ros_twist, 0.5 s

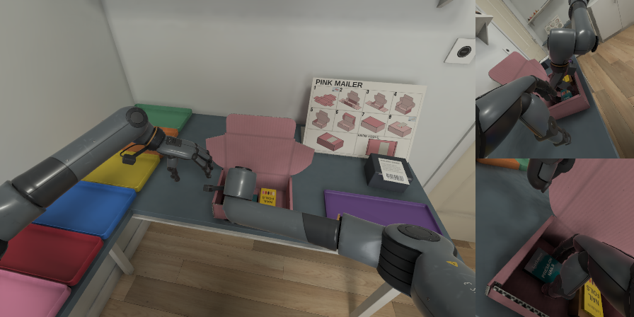R 614 77 799, 1 -1 -100, 100 -1 1, 53, tips 16 11 124, 27 80 125, 6 80 125, -14 43 56. L 581 217 923, 4 -16 -99, -24 96 -17, 80, tips 17 2 124, 28 -95 125, 6 -95 125, -17 -95 121. Base. Head 9 41. Camera 133 13 1402, 74 11 -66, 15 -99 0

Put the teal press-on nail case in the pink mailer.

right_twist: {linear: {x: 0.000, y: 0.000, z: 0.000}, angular: {x: 0.00, y: 0.00, z: 0.00}}
right_gripper: {position: 0.071}
right_thumb: {thumb_x: 0.001, thumb_y: -0.025, thumb_z: 0.000}
right_index: {index_x: 0.002, index_y: 0.025, index_z: -0.001}
right_middle: {middle_x: 0.000, middle_y: 0.026, middle_z: -0.001}
right_ring: {ring_x: 0.000, ring_y: -0.004, ring_z: 0.010}
left_twist: {linear: {x: 0.000, y: 0.000, z: 0.000}, angular: {x: 0.00, y: 0.00, z: 0.00}}
left_gripper: {position: 0.080}
left_thumb: {thumb_x: 0.000, thumb_y: 0.000, thumb_z: 0.000}
left_index: {index_x: 0.000, index_y: 0.000, index_z: 0.000}
left_middle: {middle_x: 0.000, middle_y: 0.000, middle_z: 0.000}
left_ring: {ring_x: 0.000, ring_y: 0.000, ring_z: 0.000}
cmd_vel: {linear: {x: 0.000, y: 0.000}, angular: {z: 0.000}}
head: {pan: 0.00, tilt: 0.00}
